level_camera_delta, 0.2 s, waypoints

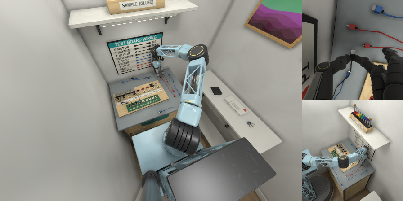R 65 837 940, 6 100 3, 51 -1 -86, 6, tips 0 -17 174, 30 95 176, 0 12 177, -30 94 177. Base. Camera 899, 0 84 54, 100 0 0

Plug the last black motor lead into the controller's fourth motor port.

R500500500500500500494t500513494i500501500m500480490r500500500 B500500500
